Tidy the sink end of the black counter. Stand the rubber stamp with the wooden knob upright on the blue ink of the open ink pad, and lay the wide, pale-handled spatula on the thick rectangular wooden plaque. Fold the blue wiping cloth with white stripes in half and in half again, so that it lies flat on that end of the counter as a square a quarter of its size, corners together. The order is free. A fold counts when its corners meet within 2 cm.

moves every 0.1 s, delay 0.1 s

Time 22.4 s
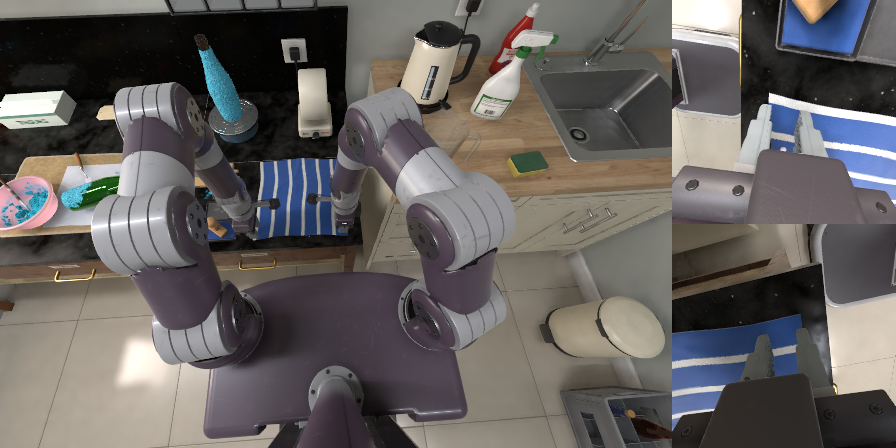C565 R507697341500600499503499400026e517572321 L438697337500600500497500600026e441570323

R501509498 L501510499
hold
R501499499500500500500
hold
hold
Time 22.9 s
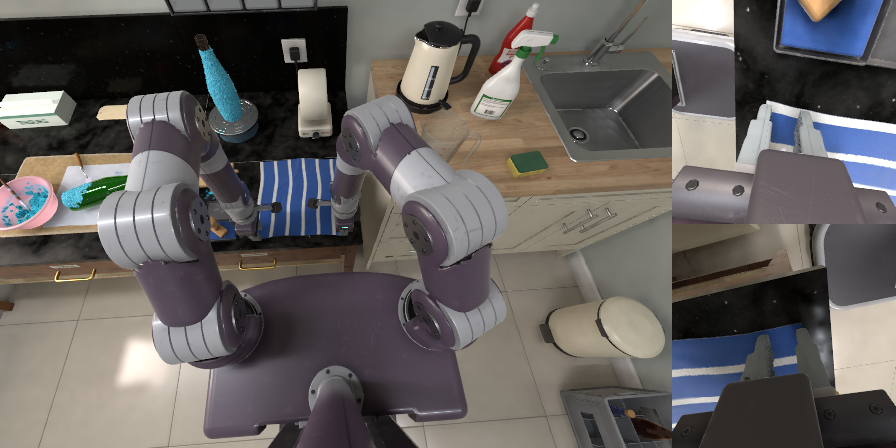C565 R507700341500600500504500400026e516576323 L438700337500600500497500600026e441575325

hold
R500501499 L501500499
R500502499 L501502499
R501503499 L501503499
R501503499 L500502499
R500503499 L500502499
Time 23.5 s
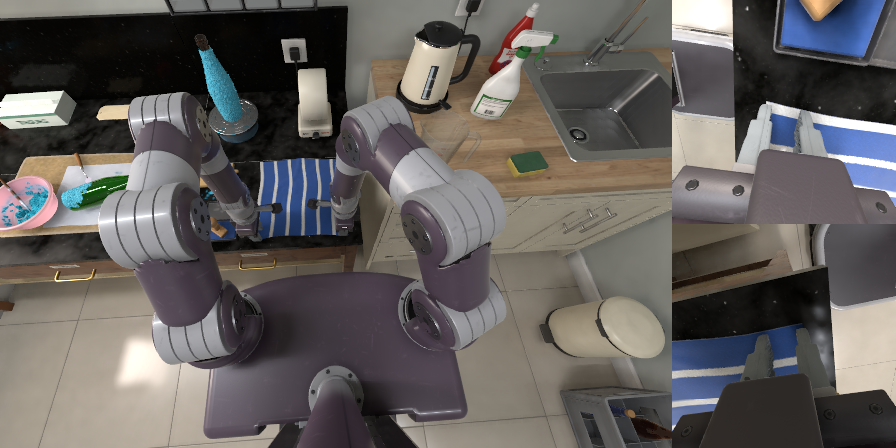C565 R507701341500600500504500400026e516577323 L438701337500600500497500600026e441576325

R500503500
R500503500
hold
hold
R500503500500500500497 L500502499500500500497
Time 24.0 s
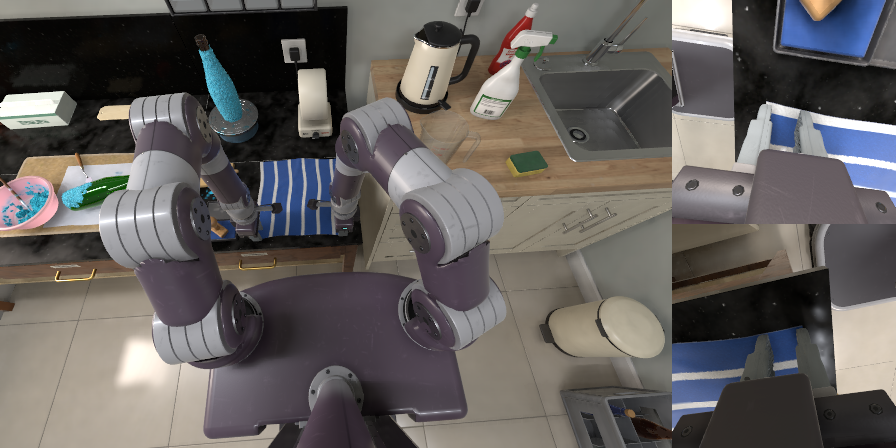C565 R507702341500600500504500400026e515578324 L438701338500600501497499600026e441576326

R500503500500500500496
L501502499500500500497
R501502499501501500497
L500502499499500500497
R501503499500500500497
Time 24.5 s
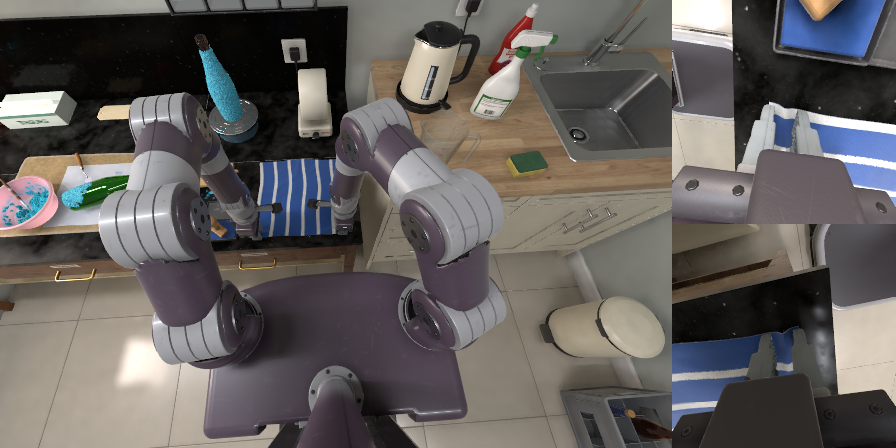C565 R507702341500600500503500400020e516578324 L438701338500600501497499600018e441576326

L500502499500500500497
R501502499500500500497
L501502499500500500497
R500502499500500500497
L500502498500500500497
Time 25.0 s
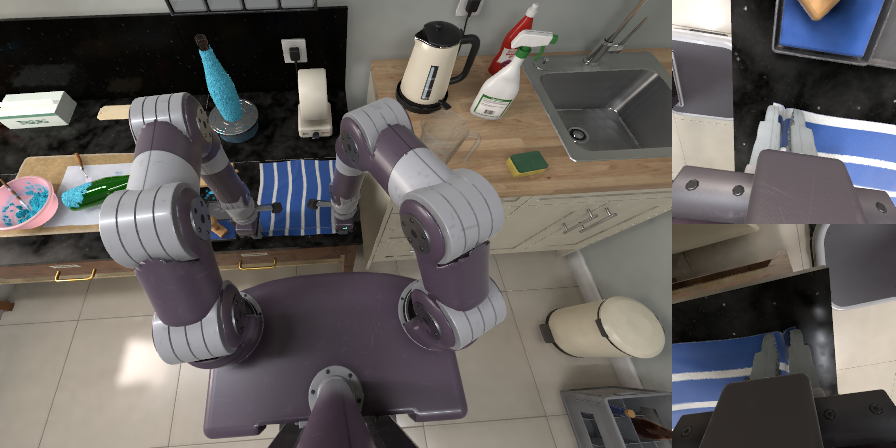C565 R507702341500600500503500400011e516578324 L438701338500600501497499600012e441576326

R501503499500500500497
L500502498499500500497
R501502499500500500497
hold
hold
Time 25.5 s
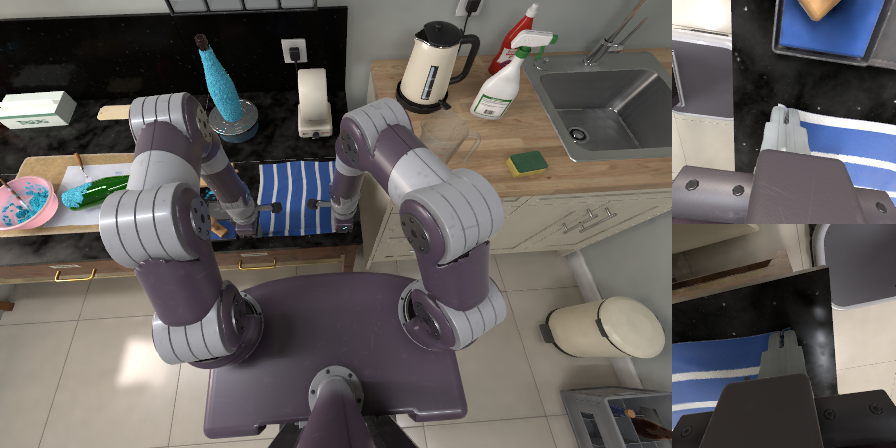C565 R507702341500600500503500400003e516578324 L438701338500600500497500600003e441576326

hold
R501503499
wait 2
R501492503 L501492502
R501481508 L500481507
R500471516501500500500 L499470517
R501467522 L500467523
R501469529501500500500 L500469530
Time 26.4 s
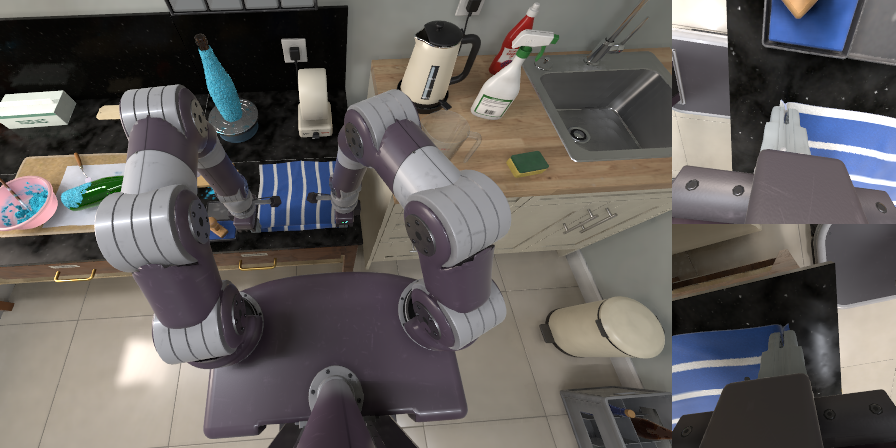C565 R507695344500600500503500400003e518572322 L438695341500600500497500600003e442570323

R500474535 L499474536500500499500
R500480540 L499480540
R500484542501500500500 L499485542
R500489543 L498490543
R501494542 L499494543
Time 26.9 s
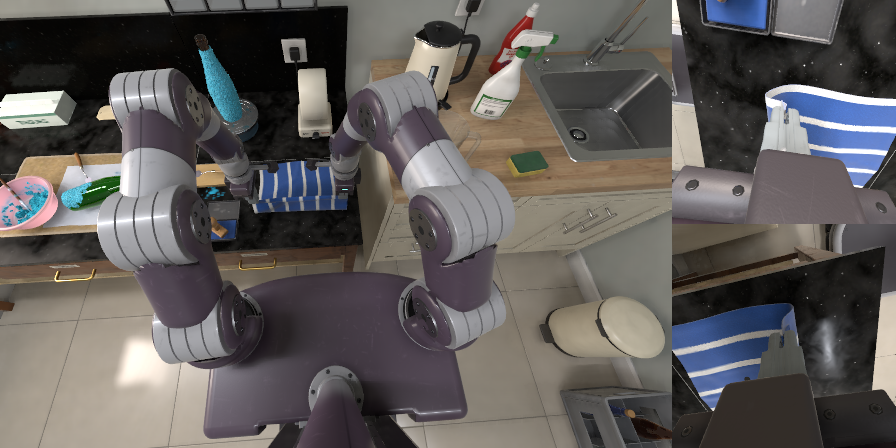C565 R506683363500600501503501400003e522568326 L437682360501600500497500600003e443566324

R501501543502500499500 L499501543
R501507542 L499507542
R500516538502500500500 L498516538
R500523533 L499523533
R501525522 L499526522
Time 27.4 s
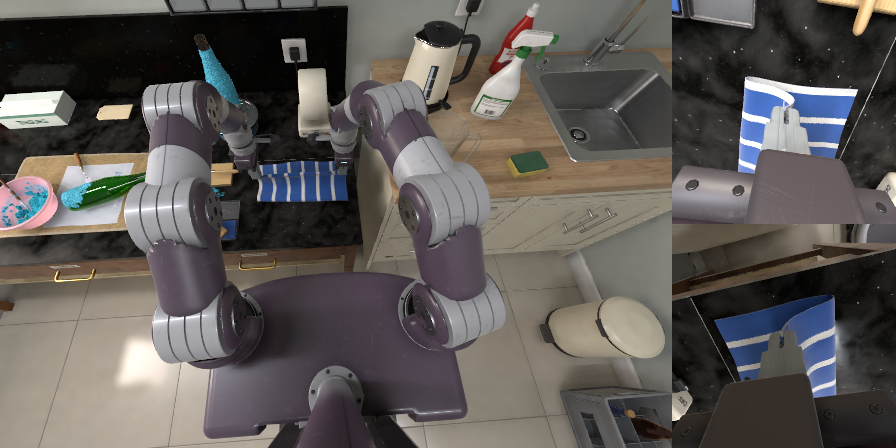C565 R506685385500600503503503400003e523580335 L436684381501600499497501600003e443578333

R501522512 L499522512
R501513504 L499513504
hold
hold
hold
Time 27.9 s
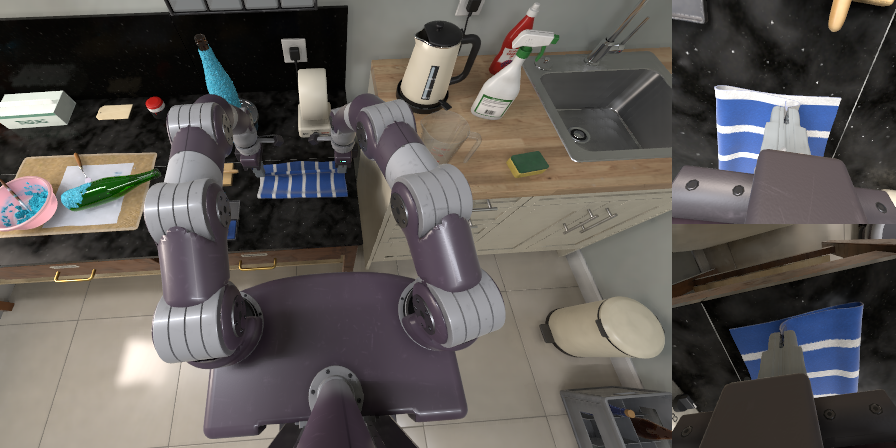C565 R506693392500600503503503400003e523591339 L436693388501600499497501600003e443590336

R499506504 L499505504
R497511509 L499510509
R496513511 L498512511
R496510511 L499511509
R497506506 L499506504
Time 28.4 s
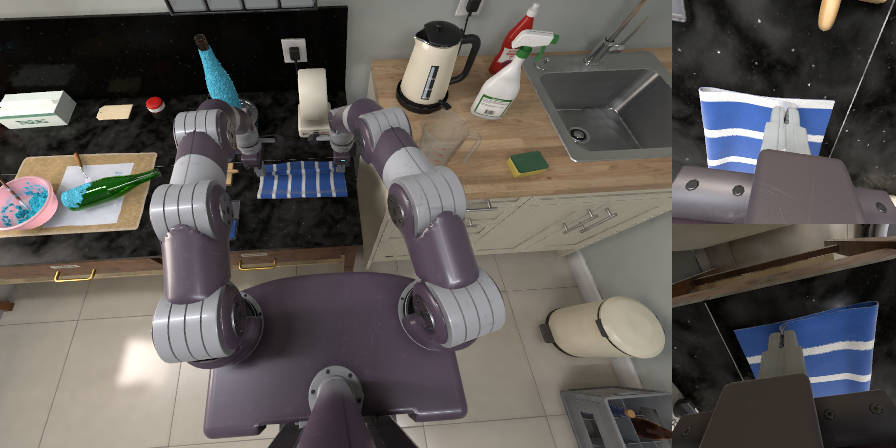C565 R505697395500600503503503400003e522597340 L435696392501600500497500600003e443595338

L500501501
hold
hold
R501500499500500500538 L501500499500500500537
hold
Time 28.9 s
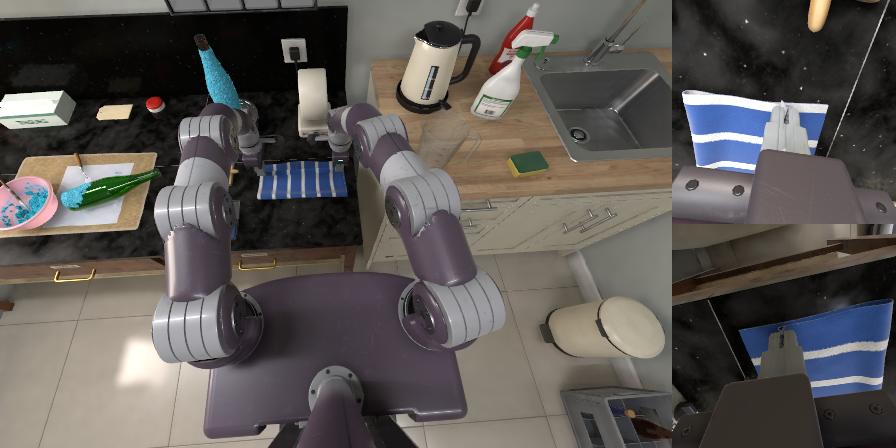C565 R504699397500600504503504400003e522601341 L435698393500600500497500600003e443598339

hold
hold
R500497500 L500497499
R500492505 L500492505
R499487511501499500500 L500487511501499500500
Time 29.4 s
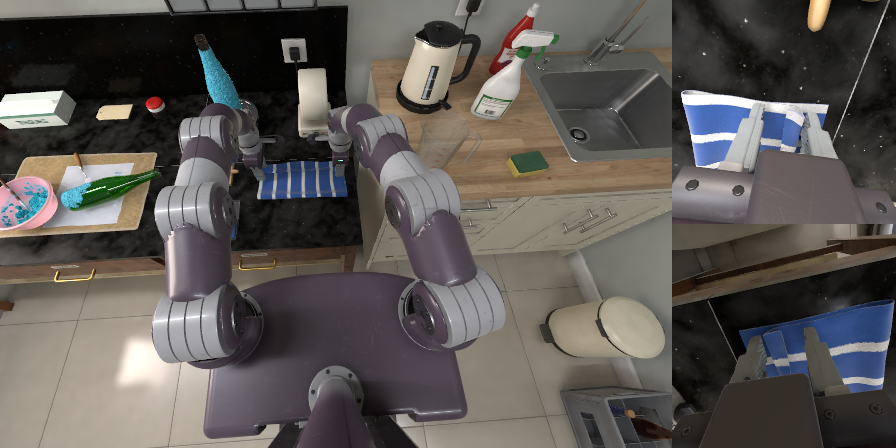C565 R504699397500600503503503400041e522601341 L435698393501600500497500600040e443598338

R498492517506499500500 L500493517505499500500
R498500519511499501500 L499501520509499501500
R497504519513499501500 L499506519510499501500
R498504517511499501500 L500507517509499501500
R498505515506499500500 L500506516506499500500
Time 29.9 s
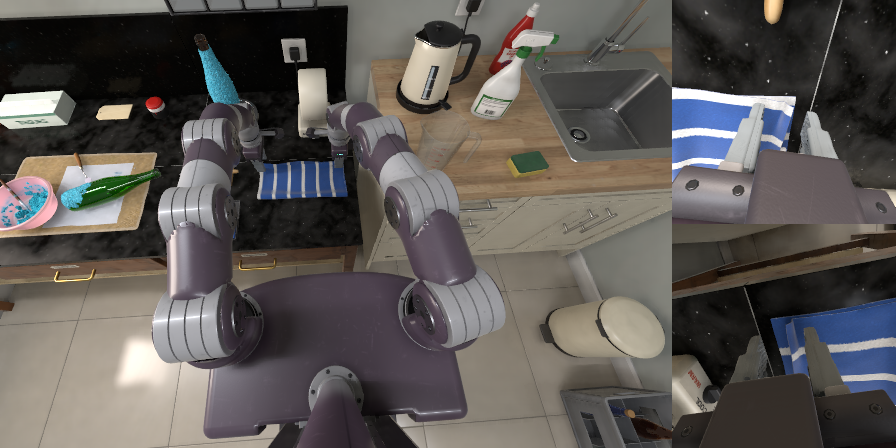C565 R503697406499599515505515401041e522602341 L434697402500600509495491599040e443601339

R499505514 L500505514
R500505513501500500500 L499504513
R500504511 L500504511
R500502506
hold
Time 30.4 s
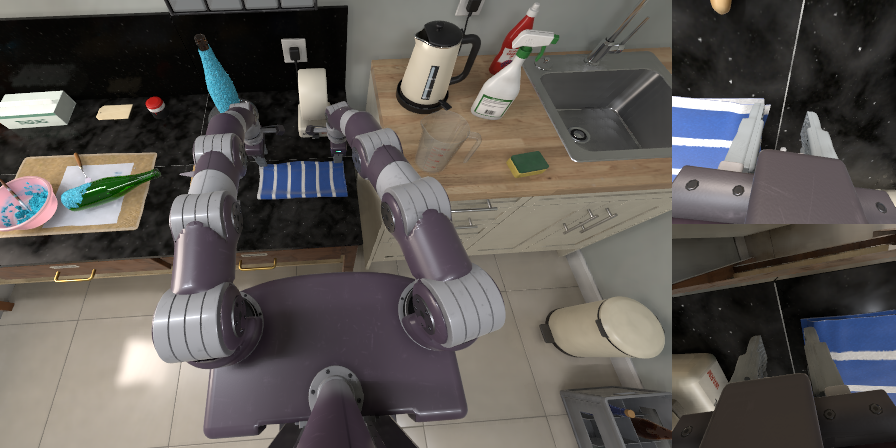C565 R502700413499598520506520402041e522612342 L434700410500599514494486599040e443612339

hold
hold
L500499499
hold
R501492499 L501492497500500500490
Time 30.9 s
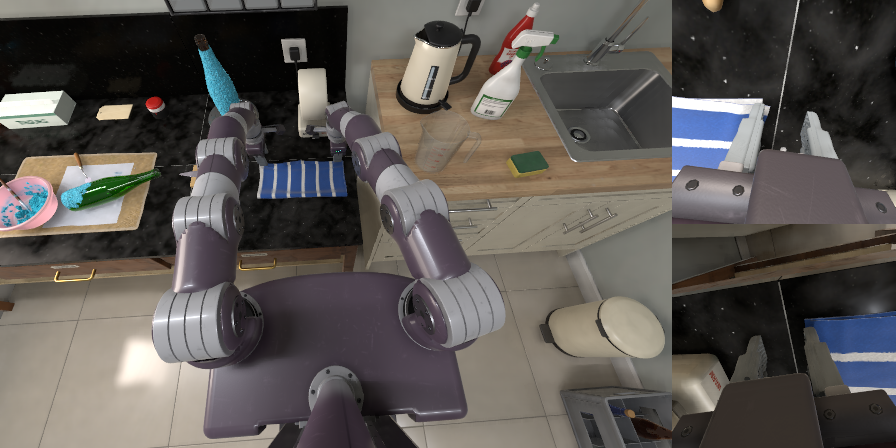C565 R502700414499598521506521402041e522614342 L434700411500599514494486599040e443614340

R501481498 L501481495
R502468493500497500500 L501474493500507501500
R505457482499492499500 L501476490499520502500
R508453469497486498500 L501480487498530502500
R510457457496480497500 L501483485497533502500
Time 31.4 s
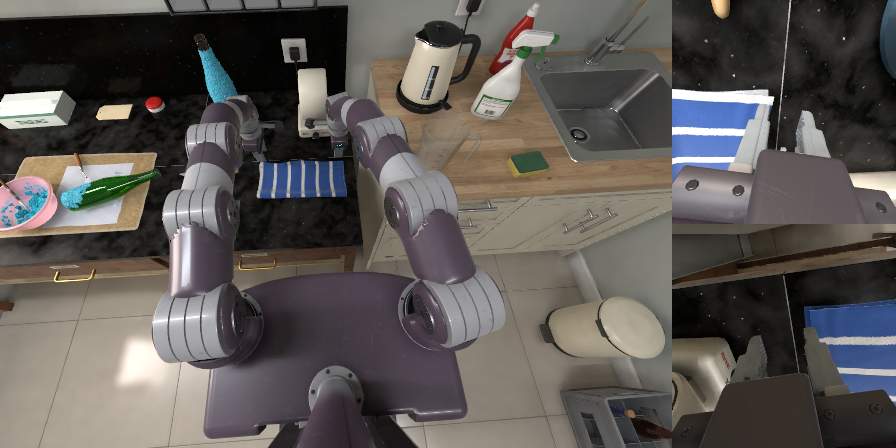C565 R503689411498598521511521403041e522598341 L434692408500599514507486599030e443602339

R512463450495476497500 L501485484497534502500
R513464448494475497500 L502488482497534503500
R515466447494475497500 L501490482497535503500
R517469446494475496500 L501492481497535502500
R521473446494475496500 L501494481497534502500
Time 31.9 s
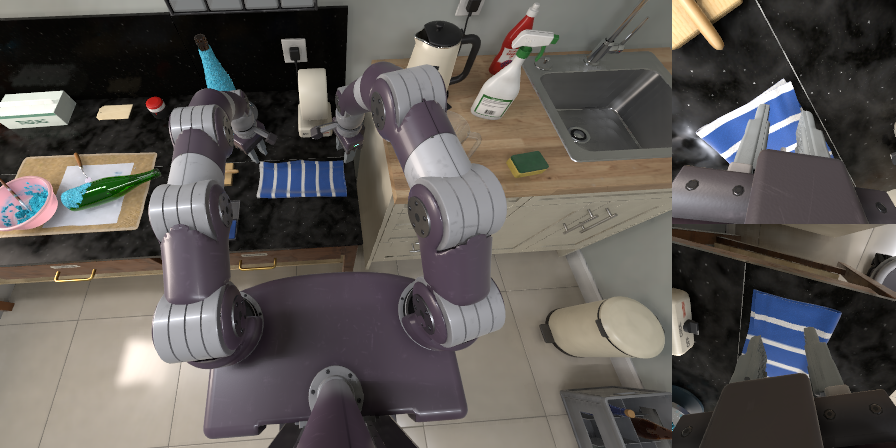C565 R509669388496599513549514414041e527567329 L435685401502600508563492577030e442591338

R524477445494475496500 L501496480497534502500
R526480445494475497500 L501498480497534503500
R526482447494476497500 L500500480497533503500
R523484455495479497500 L501501483497528502500
R517488466496484497500 L500501487498521501500
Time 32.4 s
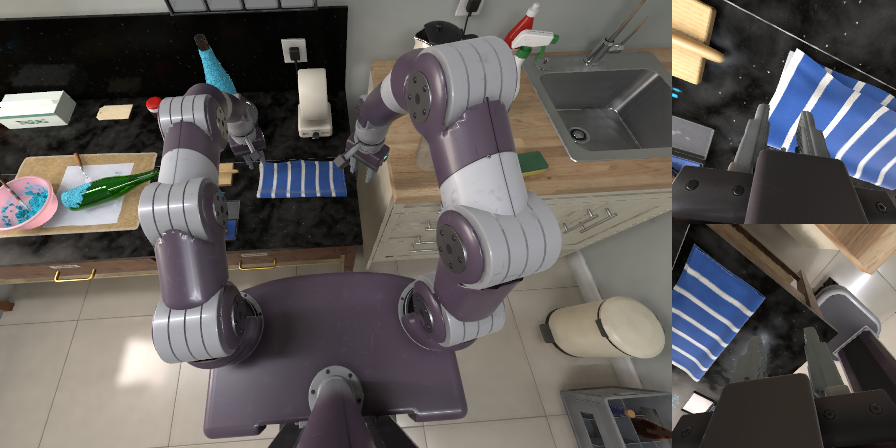C565 R520657361497600504582505443041e534549312 L435684391501600502596499527030e442584336

R510493479497490498500 L500501492499513501500
R505497490
L500499499500501500500
L500498499500500500500
L500499499
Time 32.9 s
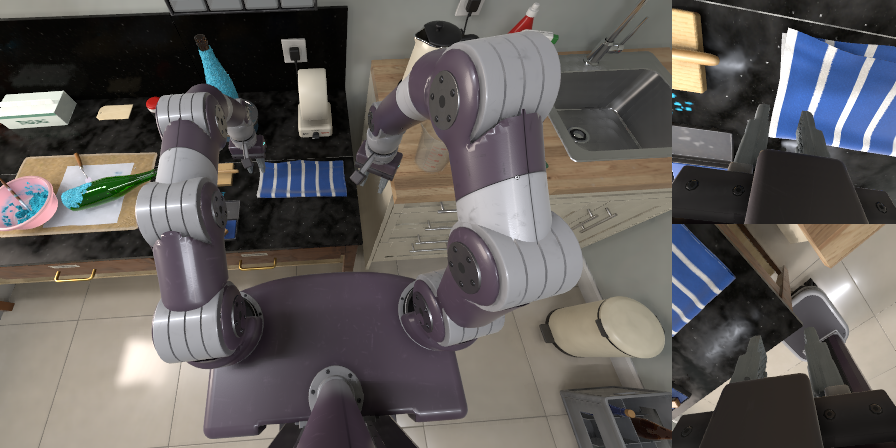C565 R525654351499600501590501456041e536544306 L435685388500600500600500505030e443583335

hold
R500499499 L501500499
L504508500500501500500
L507517500
L508525500500501500500
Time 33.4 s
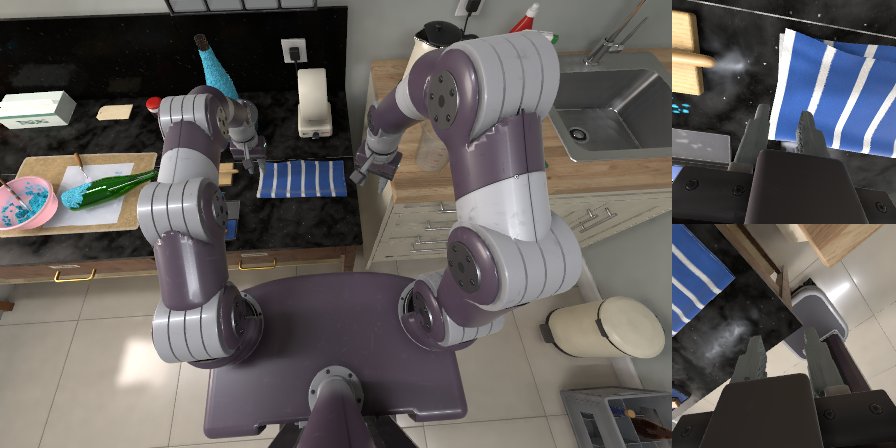C565 R525654351500600500590501456041e536544306 L436687388500600500600500505030e443584335

L508527500
L505524500
L502518500
L501510499
hold
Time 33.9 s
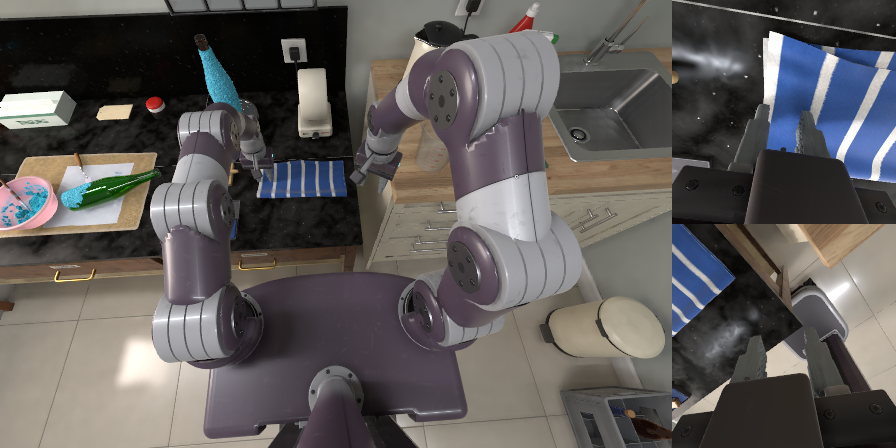C565 R525654351500600500590501456041e536544306 L438699388500600499600500504030e444594338

hold
L500499499
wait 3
L499499499
hold
hold
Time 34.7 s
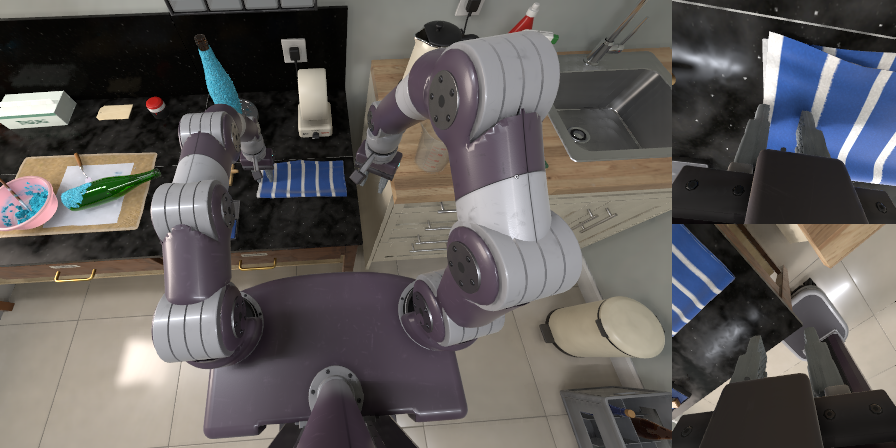C565 R525654351500600500590501456041e536544306 L438700388500600500600500504030e444595338

hold
L500500499
L500502499
L500503499
L501503499
L501503499
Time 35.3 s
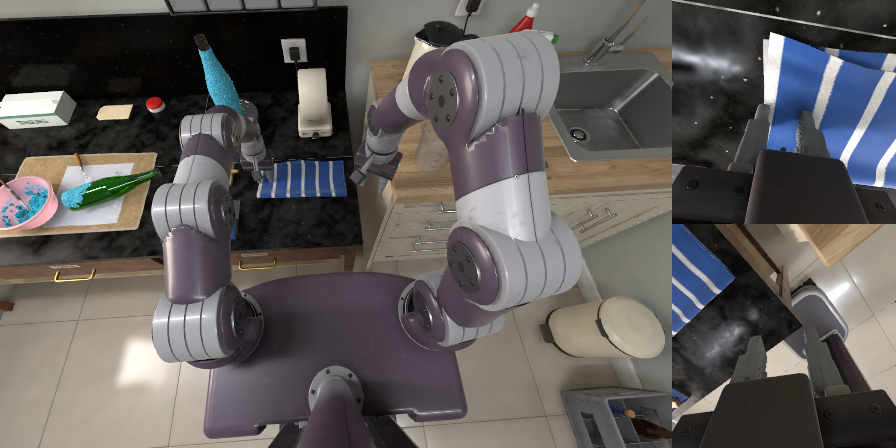C565 R525654351500600500590501456041e536544306 L438701388500600500600500504030e444596338

L500504499
hold
hold
L500503499500501499500
hold
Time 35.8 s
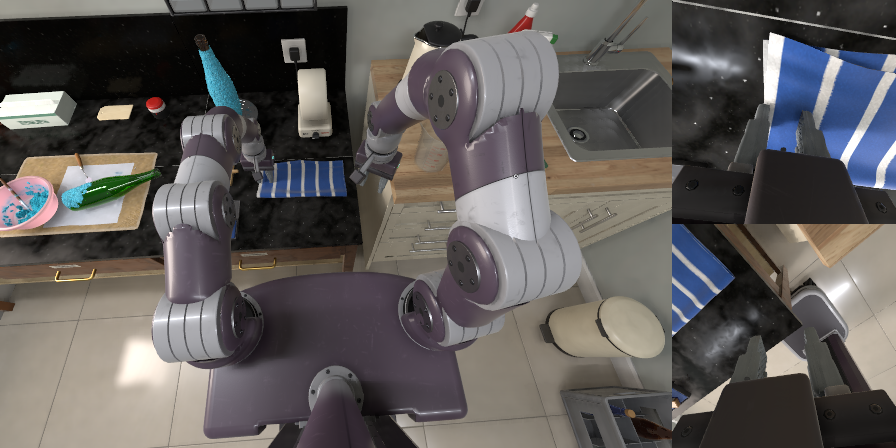C565 R525654352499600500590501456041e536544307 L438701389499600500600501504030e444597339

hold
L501503498500500500497
hold
L500503498500500500497
hold
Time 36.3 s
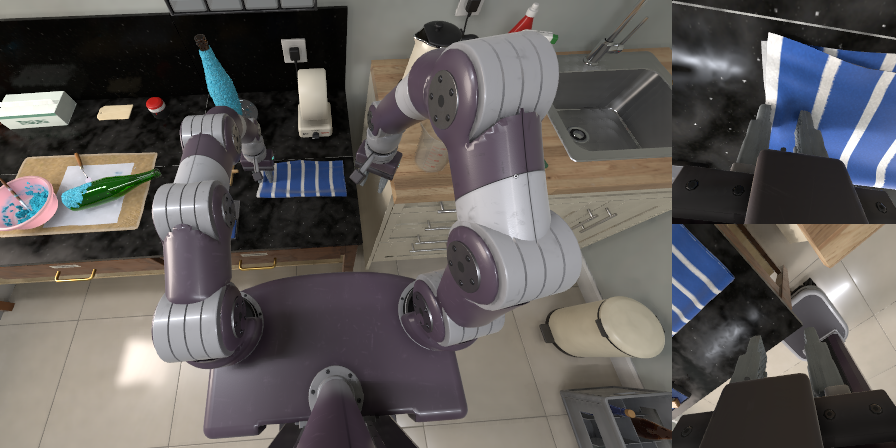C565 R525654352499600500590501456041e536544307 L438701389499600500600501503024e444597338

L501504498500500499497
hold
L501503498499500499497
hold
L500504498500500500497
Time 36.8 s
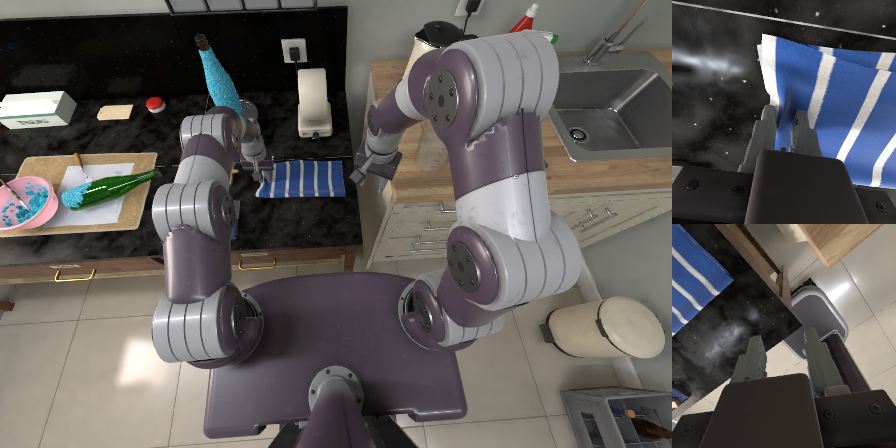C565 R525654352499600500590501456041e536544307 L438701389500600500600500503019e444597338

L500504498500500500500
L501504498500500500497
L501503498
L501503498499500499497
hold
